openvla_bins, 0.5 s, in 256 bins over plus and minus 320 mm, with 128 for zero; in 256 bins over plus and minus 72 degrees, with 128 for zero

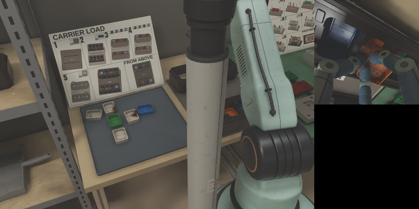R 220 -184 1175, 15 70 69, 92 -35 16, 8, tips 0 -9 145, 13 5 147, -12 4 147. Base. Camera 744, -2 -75 -67

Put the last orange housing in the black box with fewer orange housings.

128 135 135 128 128 128 0 128 128 128 128 128 128 128 128 128 128 128 128
